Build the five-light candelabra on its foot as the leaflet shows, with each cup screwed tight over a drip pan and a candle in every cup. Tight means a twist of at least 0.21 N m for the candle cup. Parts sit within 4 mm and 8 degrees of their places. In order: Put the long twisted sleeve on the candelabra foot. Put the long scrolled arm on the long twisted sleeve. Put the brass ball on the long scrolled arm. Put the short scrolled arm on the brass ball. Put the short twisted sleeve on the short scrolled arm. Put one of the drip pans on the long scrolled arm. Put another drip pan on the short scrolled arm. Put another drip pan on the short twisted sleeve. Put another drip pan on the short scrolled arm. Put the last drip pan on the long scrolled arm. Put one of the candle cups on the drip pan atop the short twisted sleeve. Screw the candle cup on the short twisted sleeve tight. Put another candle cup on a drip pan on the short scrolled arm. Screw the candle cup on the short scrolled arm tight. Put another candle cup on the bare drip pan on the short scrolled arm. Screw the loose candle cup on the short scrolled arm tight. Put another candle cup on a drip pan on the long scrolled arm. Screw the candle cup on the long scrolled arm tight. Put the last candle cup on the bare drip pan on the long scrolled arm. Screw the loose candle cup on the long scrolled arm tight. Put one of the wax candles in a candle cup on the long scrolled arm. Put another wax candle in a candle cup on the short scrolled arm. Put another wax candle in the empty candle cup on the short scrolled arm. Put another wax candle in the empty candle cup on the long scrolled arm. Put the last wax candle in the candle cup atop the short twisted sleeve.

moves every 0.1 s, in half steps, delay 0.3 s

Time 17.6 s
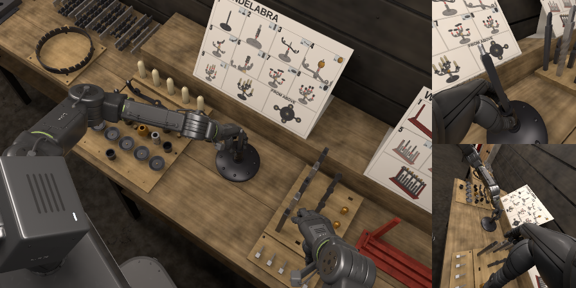C563 R547715306499600500482500598081t513490603i518589604m503589605r489590602l476588586e526665215 L517775393530591471430500429025t512480604i519443605m505442605r492464547l482465543e413729401

L405466574500504500500t500503500i500495500m500496500r500503503l501502503e410446527
L397470577500506500500i500498500r500502503l500501504e402438523
L393476579t500503500i500497500
L391482577500504500500l500500502
L388488578499504501500r500500501
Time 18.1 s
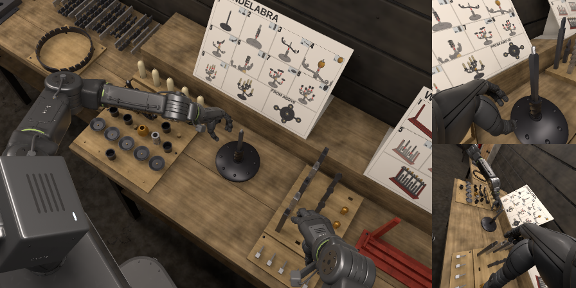C563 R546715306500600500482499598081t513490603i518589604m503589605r489590602l476588586e526665215 L501769406530591470429501430038t512486604i520435605m505435605r492467552l482467547e396720406

L390494579499506501500l500500501
L390498579r500499501l500500501
L390504579500504500500
L391516577500504500500r500499501
L394530574500504500500
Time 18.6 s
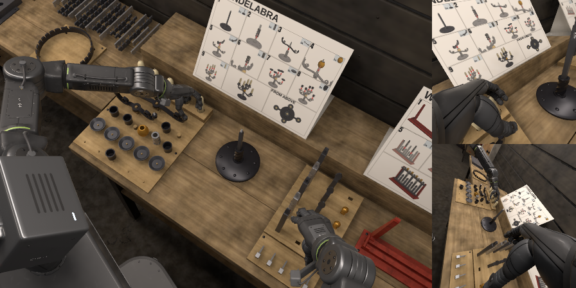C563 R546715306500600500482500598081t513490603i518589604m503589605r489590602l476588586e526665215 L478767423528591469426500433041t512487604i519434605m505434605r492467554l482467549e377708406

L401550570500504500500
L413568562501504499500
L439576542501504499500
L463574523
L484550509
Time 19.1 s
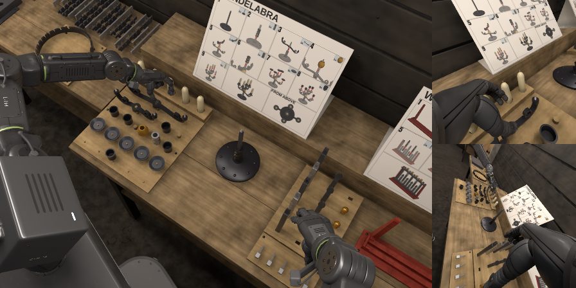C563 R546715306500600500482500598081t513490603i518589604m503589605r489590602l476588586e526665215 L456775439528590468424500435041t512487604i519434605m505434605r492466555l482467550e368704403

L493526502
hold
hold
hold
hold
